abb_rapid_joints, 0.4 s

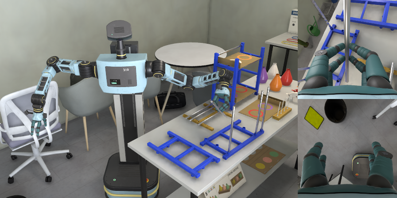R joints 87 119 -113 115 -110 62 2, 251 -559 -6, 8 -15 -99, -100 0 -8, 112, tips 19 -66 131, 19 66 131, -19 66 131, -19 -66 131. L joints -36 43 79 98 91 -95 27, 287 608 171, 66 -21 -72, -43 -89 -14, 6, tips 19 10 130, 19 -12 130, -19 -12 131, -19 11 131. Torso joints 655. Base. Camera 1833 323 1063, -88 -8 -47, -7 100 -4
T_ROB_R: MoveAbsJ [86.9,119.3,-113.0,115.2,-109.6,61.5,2.4], vmax, fine, tool0;
T_ROB_R: g_MoveTo 111.7;
T_ROB_R: Set_thumb [18.6,-65.9,131.1];
T_ROB_R: Set_index [18.6,65.9,131.1];
T_ROB_R: Set_middle [-18.6,65.8,131.2];
T_ROB_R: Set_ring [-18.6,-65.7,131.2];
T_ROB_L: MoveAbsJ [-36.0,42.9,78.8,97.6,90.7,-95.2,27.2], vmax, fine, tool0;
T_ROB_L: g_MoveTo 6.4;
T_ROB_L: Set_thumb [18.7,10.4,130.4];
T_ROB_L: Set_index [18.6,-12.2,130.5];
T_ROB_L: Set_middle [-18.6,-12.0,131.0];
T_ROB_L: Set_ring [-18.6,10.8,130.8];
Set_torso [655.4];
Set_base [0.0,0.0,0.0];

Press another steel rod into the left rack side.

T_ROB_R: Set_thumb [18.6,-65.8,131.2];
T_ROB_R: Set_index [18.6,65.7,131.2];
T_ROB_R: Set_middle [-18.6,65.7,131.2];
T_ROB_L: MoveAbsJ [-20.0,32.6,68.0,99.5,94.4,-75.1,31.2], vmax, fine, tool0;
T_ROB_L: g_MoveTo 0.0;
T_ROB_L: Set_thumb [18.7,1.9,127.4];
T_ROB_L: Set_index [18.6,1.1,124.7];
T_ROB_L: Set_middle [-18.6,2.6,124.6];
T_ROB_L: Set_ring [-18.6,-2.2,124.7];
